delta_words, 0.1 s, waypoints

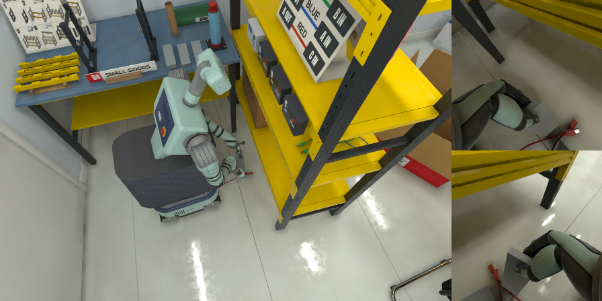R 49 1642 780, 20 83 52, 50 37 -79, 9, tips 13 29 104, 17 50 105, 3 51 105. L 28 1647 937, 32 84 -45, 5 -48 -87, 9, tips 13 -27 105, 17 -49 105, 3 -49 105. Base. Camera 1829, -4 86 50, 100 5 0

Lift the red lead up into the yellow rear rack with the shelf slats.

R left 1 down 8 away 2 tipnear 1 cw 1 tipright 1 close 9t502519492i500489496m500494497 L right 8 down 5 near 2 cw 4 tipright 1 close 9t501480493i500512495m501507497 B501500500
